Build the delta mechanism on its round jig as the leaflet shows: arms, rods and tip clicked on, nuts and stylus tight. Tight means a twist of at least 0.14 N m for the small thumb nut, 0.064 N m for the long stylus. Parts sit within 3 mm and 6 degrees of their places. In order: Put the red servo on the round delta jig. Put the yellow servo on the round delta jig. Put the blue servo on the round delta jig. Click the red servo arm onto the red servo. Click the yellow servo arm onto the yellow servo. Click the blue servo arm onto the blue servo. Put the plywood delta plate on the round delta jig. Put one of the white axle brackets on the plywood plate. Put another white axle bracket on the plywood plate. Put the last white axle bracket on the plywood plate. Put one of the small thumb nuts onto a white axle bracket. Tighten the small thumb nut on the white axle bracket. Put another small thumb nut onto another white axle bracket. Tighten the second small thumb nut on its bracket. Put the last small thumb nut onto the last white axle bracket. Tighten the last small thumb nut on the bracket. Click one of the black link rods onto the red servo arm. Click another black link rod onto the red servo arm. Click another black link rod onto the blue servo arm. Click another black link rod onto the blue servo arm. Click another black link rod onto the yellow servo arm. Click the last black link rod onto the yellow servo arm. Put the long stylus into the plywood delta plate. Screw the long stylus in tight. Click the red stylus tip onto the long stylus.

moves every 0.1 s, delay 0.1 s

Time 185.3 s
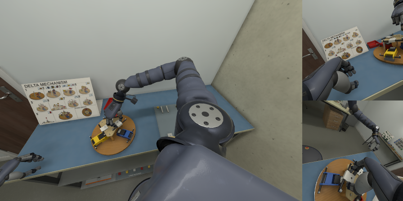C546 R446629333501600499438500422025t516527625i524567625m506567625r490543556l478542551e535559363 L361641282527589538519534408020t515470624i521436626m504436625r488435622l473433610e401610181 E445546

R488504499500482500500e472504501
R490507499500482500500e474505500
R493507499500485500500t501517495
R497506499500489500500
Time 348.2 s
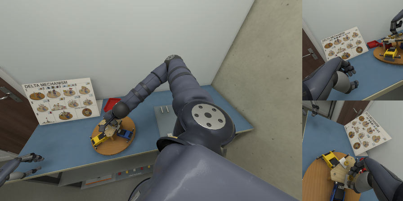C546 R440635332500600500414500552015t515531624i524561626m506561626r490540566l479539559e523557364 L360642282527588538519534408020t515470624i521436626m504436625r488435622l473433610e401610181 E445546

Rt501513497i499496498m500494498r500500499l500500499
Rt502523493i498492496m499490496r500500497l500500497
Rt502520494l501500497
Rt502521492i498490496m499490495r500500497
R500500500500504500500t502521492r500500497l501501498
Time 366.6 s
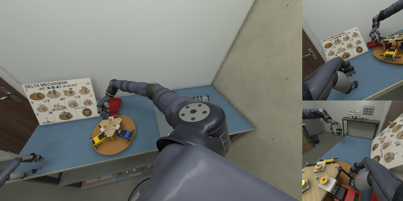C546 R418644356515584448403503477011t515535625i524561626m507561626r491540559l479539554e501587353 L361642282527588538519534408020t515470624i521436626m504436625r488435622l473433610e401610181 E445546

Rr500500502l500500502
Rl500500502
R499498501i500499500r500500502
R498493502r500500502l500500502
R497490503
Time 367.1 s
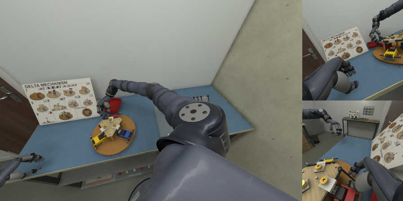C546 R417644357515584448403503477014t515532625i524561626m506561625r491540562l479539557e501587353 L361642282527588538519534408020t515470624i521436626m504436625r488435622l473433610e401610181 E445546

R496490503r500500502l500500502
R497493502
R498496501r499500502
hold
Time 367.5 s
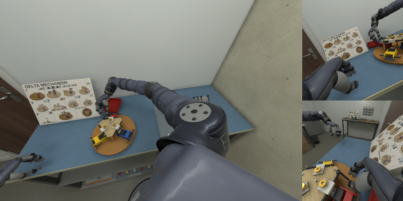C546 R416640358515584448403503477013t515532625i524561626m506561625r491540565l478539559e499586353 L361642282527588538519534408020t515470624i521436626m504436625r488435622l473433610e401610181 E445546

hold
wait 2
R500500499t500505500i500495500m500497500
R500501499499500500500t500506500i500494500m500495500
Rt500507500i500493500m500495500
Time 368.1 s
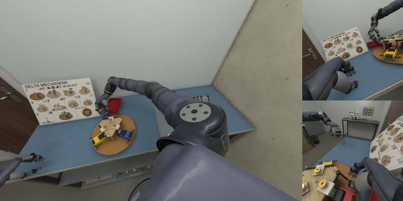C546 R416640358515584448403503477010t515534625i524559626m506560625r490540566l478539560e499585353 L361642282527588538519534408020t515470624i521436626m504436625r488435622l473433610e401610181 E445546

R500502499t500506499i500493499m500495500
Rt500506499m500495500
R500502500m500495500
Rt500505499i499498499m500499499l501500499
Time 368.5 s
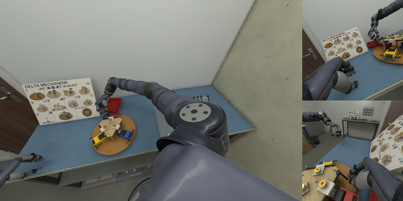C546 R416640358515584447403503477000t515541624i524551625m506553626r490540566l478539560e499586353 L361642282527588538519534408020t515470624i521436626m504436625r488435622l473433610e401610181 E445546

R500501500t501509497i498495499m500497498r500500497l501501498
R500502500t501507498i499496499m500498498l501501497
R500503499t501504499i499497499m500499499
R501504499r500500497l500500498
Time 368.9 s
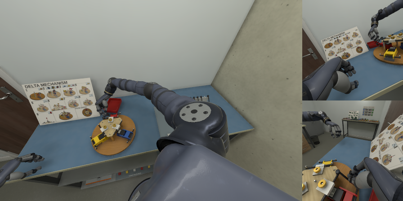C546 R416641358515584447403503477000t515543624i524551626m507553625r490540563l479540557e498586353 L361642282527588538519534408020t515470624i521436626m504436625r488435622l473433610e401610181 E445546

R501506499r500501498l500500498
R500507499r500501498
R500509499t501505498i499496498m499498499e499500499
R501511498t500506498i499495498m499497499r500501499l500501499
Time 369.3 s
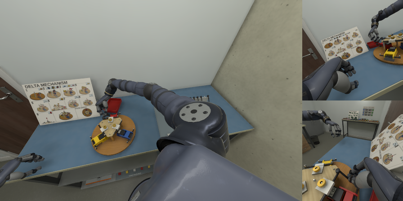C546 R415643357514584447403502477000t515544624i524552626m507553625r490541561l478540555e498587352 L360642282527588538519534408020t515470624i521436626m504436625r488435622l473433610e401610181 E445546

R501513498r500501499
R501515497
R501516496r500500499
Rr500500499l501500499
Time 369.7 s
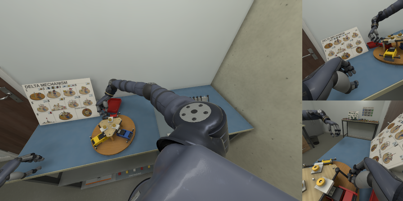C545 R415644358514584447403502477000t517544624i525552626m506552624r490541560l478541554e496587353 L360642282526588538519534408020t515470624i521436626m504436625r488435622l473433610e400610182 E445546

hold
hold
R501506497
R501498498
R500490499
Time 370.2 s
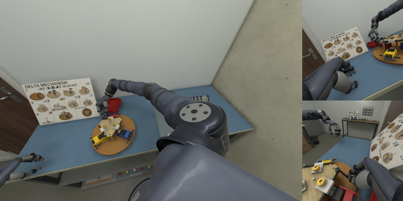C546 R415643358515584447403502477000t516545624i525552626m506552624r490541559l479541554e497586352 L360642282527588538519534408020t515470624i521436626m504436625r488435622l473433610e401610181 E445546

R500484500
R500487501t500506498
Rt501507497i498494498m500498499r500501499l500500499
R500499500t501508497m500497499r500501498l500501498
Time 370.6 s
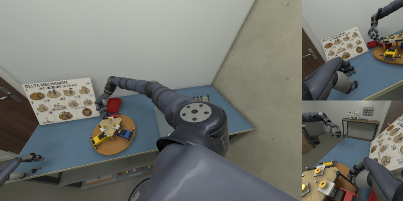C546 R416638358515584448403503477000t515544624i524551626m506552624r490541559l479541554e499585354 L360642282527588538519534408020t515470624i521436626m504436625r488435622l473433610e401610181 E445546

Rr500501498
Rr500501498
Rl500500499
Rt500502499i499497499m500501500
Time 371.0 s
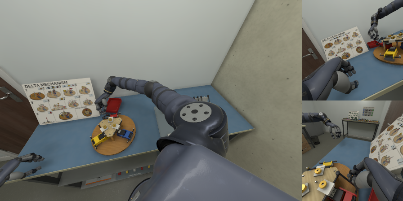C546 R416638358515584447403503477000t515545624i524551626m506551624r490543557l478542552e499585354 L361642282527588538519534408020t515470624i521436626m504436625r488435622l473433610e401610181 E445546

Rr500500501l500499501
R505496501501503501500t500501500i499498499
R515489503503509501500t500496500i500503500m501505500r500499502l501498503
R528486505505514501500t500490501i501507500m501509501r500498506l500500504
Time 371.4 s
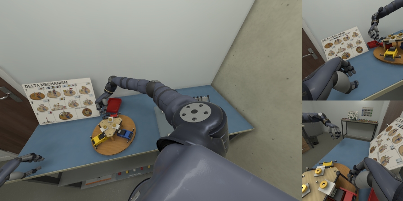C546 R417637358513585448402502480000t515543624i524551626m506552625r490543558l478541552e502585355 L361642282527588538519534408020t515470624i521436626m504436625r488435622l473433610e402610181 E445546

R537488506505517501500t500488501i501508500m501510501r500499504l500499504
R541493506505518501500i500509500e565483508
R541497506505518500500t500495500r500500502l500500502
R541499505504518500500i499503500
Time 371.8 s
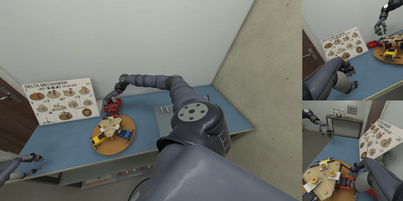C546 R432633361499589454400502506014t515532625i524561626m507562625r490541562l478539556e527580360 L360642282527588538519534408020t515470624i521436626m504436625r488435622l473433610e401610181 E445546

R541500506504518499500l501500502
R542501506504518499500r500500502
R542501506503518499500
R542501507503518499500l500500501
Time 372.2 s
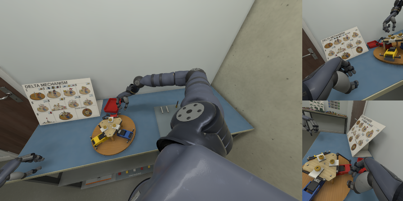C546 R450634364488592462406501533016t515531624i524562626m507563625r490541565l479540558e551570358 L361642282527588538519534408020t515470624i521436626m504436625r488435622l473433610e401610181 E445546

R541501507503518499500r500499501
R541501506502518499500
R542501506502518498500
R542501507502518498500
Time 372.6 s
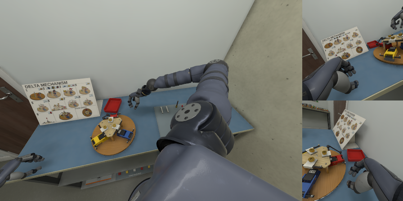C546 R468634368480593470418501558017t515531625i524562626m507563625r490540566l478540559e567557352 L361642282527588538519534408020t515470624i521436626m504436625r488435622l473433610e401610181 E445546

R541502507501519499500
R541501506500519499500
R541500506500519499500
R542501507501519499500e524491477
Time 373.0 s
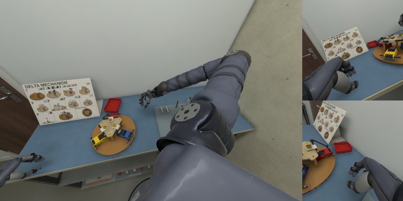C546 R486634371474594478437501578017t515531625i524562626m507563625r490540566l478540559e576545345 L361642282527588538519534408020t515470624i521436626m504436625r488435622l473433610e401610181 E445546

R542502507501519500500
R541502507500519500500
R542502507500519500500
R542502507500518500500
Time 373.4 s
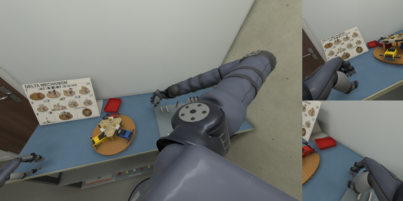C546 R504635374469594487462501592017t515531625i524562626m507563625r490540566l478540559e586542335 L360642282527588538519534408020t515470624i521436626m504436625r488435622l473433610e401610181 E445546

R542501507500518500500
R542501507499519501500
R541502506500519501500
R541502506500518502500
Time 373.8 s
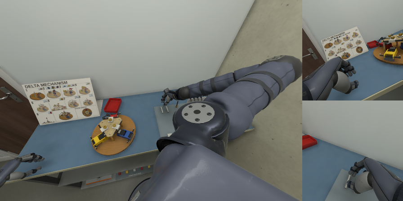C546 R522636378466594496489501599017t515531625i524562626m507563625r490540566l478540559e595541324 L361642282527588538519534408020t515470624i521436626m504436625r488435622l473433610e401610181 E445546

R542501507500518502500
R542501507500519502500
R541501506500519502500
R541501506501518503500
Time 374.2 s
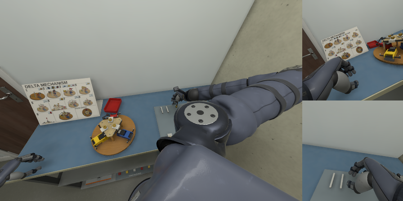C546 R540636381463593506517501598017t515531625i524562626m507563625r490540566l478540559e601543312 L360642282527588538519534408020t515470624i521436626m504436625r488435622l473433610e401610181 E445546

R541502507501518503500
R540502507502518503500
R540501506502518503500
R540501506502518504500
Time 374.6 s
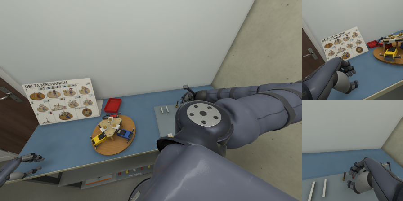C546 R558637385461590518543500590017t515531625i524562626m507563625r490540566l478540559e604547302 L361642282527588538519534408020t515470624i521436626m504436625r488435622l473433610e401610181 E445546

R540502506502519504500
R540502506503519504500
R539502505504518504500e502509488
R539501505504517504500e501507492
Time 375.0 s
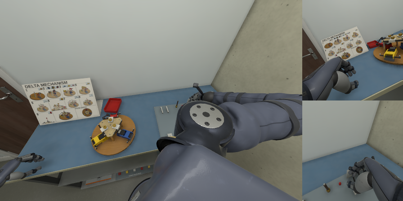C546 R575637388463587532567501575017t515531625i524562626m507563625r490540566l478540559e606552294 L361642282527588538519534408020t515470624i521436626m504436625r488435622l473433610e401610181 E445546

R538501506504518503500e501512490
R538502506505518503500e501518488
R538502506506518503500
R538503505506518503500
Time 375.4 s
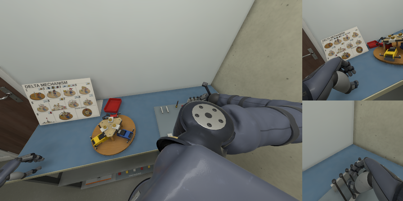C546 R592638391468582547584500555017t515531625i524562626m507563625r490540566l478540559e607557289 L361642282527588538519534408020t515470624i521436626m504436625r488435622l473433610e401610181 E445546

R537504505506517503500
R537506506507517503500
R535509506507517502500e495529497
R529512504506516501500e495524502
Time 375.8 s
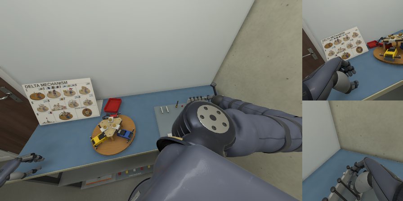C546 R609640394479575562595501531017t515531625i524562626m507563625r490540566l478540559e606568285 L361642282527588538519534408020t515470624i521436626m504436625r488435622l473433610e401610181 E445546

R520514503506513501500e495521503
R510512502504508501500
hold
hold
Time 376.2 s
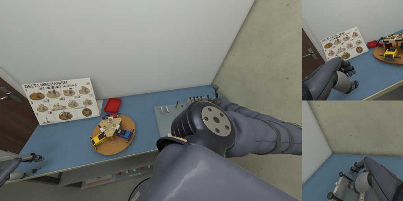C546 R616645396488571570599501516017t515531625i524562626m507563625r490540566l478540559e604577286 L361642282527589538519534408020t515470624i521436626m504436625r488435622l473433610e401610181 E445546

hold
hold
R501500500
hold
hold
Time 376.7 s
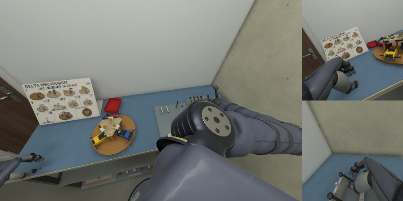C546 R617645396488571570599501516017t515531625i524562626m507563625r490540566l478540559e604577286 L361642282527588538519534408020t515470624i521436626m504436625r488435622l473433610e401610181 E445546

hold
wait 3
R500501501500501499500
R500503502501502499500
R500509501
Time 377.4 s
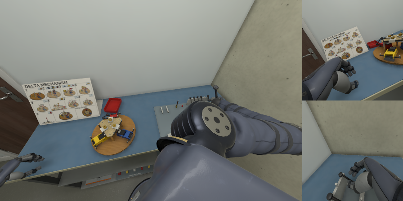C546 R617645396489571570599500515017t515531625i524562626m507563625r490540566l478540559e604577286 L360642282527588538519534408020t515470624i521436626m504436625r488435622l473433610e401610181 E445546

R500516500
R500514500
R500508500
R500503499
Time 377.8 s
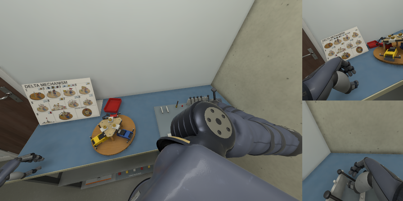C546 R617650396490570570599500514017t515531625i524562626m507563625r490540566l478540559e602582287 L361642282527588538519534408020t515470624i521436626m504436625r488435622l473433610e401610181 E445546

hold
R500500500
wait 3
Rt500505500i500494500m499494500
hold
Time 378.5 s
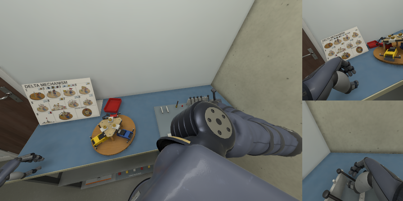C546 R617651396490570570599500514017t515531625i524562626m507563625r490540566l478540559e602583287 L361642282527588538519534408020t515470624i521436626m504436625r488435622l473433610e401610181 E445546

Rt500505500i500494500m500494500
Rt500505500i500494500m500494500
Rt500505500i500494500m500494500
Rt500501499m500496499
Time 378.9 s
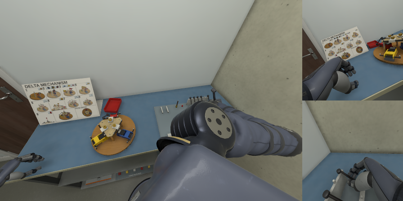C546 R617651396490570570599500514005t515536625i524556626m506556626r490540566l478540559e602583287 L361642282527588538519534408020t515470624i521436626m504436625r488435622l473433610e401610181 E445546

Rt500505498i499497498m500498498
Rt501511496i498496497m500497497r500500497l500500498
Rt501513496l501500497
Ri499496498m499496498r500500497
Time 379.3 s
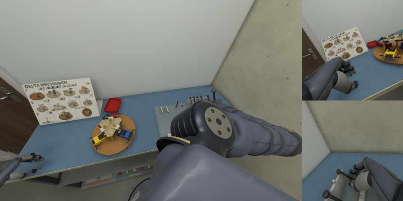C546 R617651396490570570599500514003t515536624i524554625m506554625r490540565l478540559e602583287 L360642282527588538519534408020t515470624i521436626m504436625r488435622l473433610e401610181 E445546

Rt501510497r500500497l501501498
Ri499494498r500500497l500500498
Rm500495498l500500498
Rl501499499
Rl501499499
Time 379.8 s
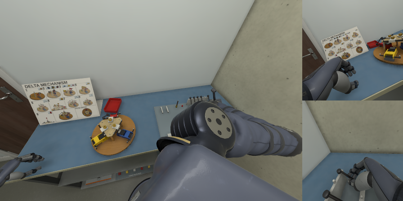C546 R617651396490570570599500514002t515538624i524554625m506555625r491540561l479540555e602583287 L361642282527588538519534408020t515470624i521436626m504436625r488435622l473433610e401610181 E445546

hold
Rl501499500
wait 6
R500494500
R499488500499499500500
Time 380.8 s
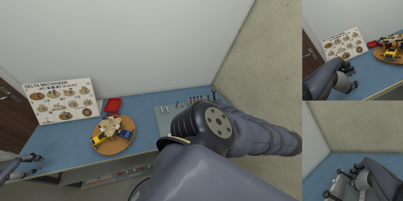C546 R617651396490570570599500514002t515538624i524554625m506555625r491540560l480539554e602583287 L361642282527588538519534408020t515470624i521436626m504436625r488435622l473433610e401610181 E445546

R497483499495495499500
R494480499492491498500
R487480499490488498500e509453513
R480483498488487497500
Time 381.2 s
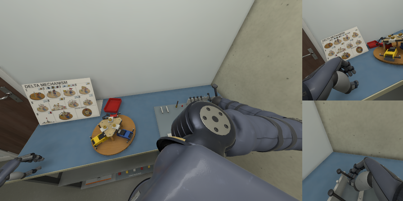C546 R615643396485576563597499523002t515538624i524554625m506555625r491540560l480539554e605573288 L360642282527588538519534408020t515470624i521436626m504436625r488435622l473433610e401610181 E445546

R476487498488487496500
R474491497489486496500
R472493496489485496500
R472495496490486495500
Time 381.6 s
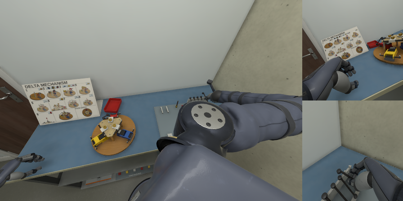C546 R604639393479587545590500543002t515538624i524554625m506555625r491540560l480539554e606555295 L361642282527588538519534408020t515470624i521436626m504436625r488435622l473433610e401610181 E445546

R471496496491486494500
R470497496491485494500
R469498496491484494500
R469498496492484494500
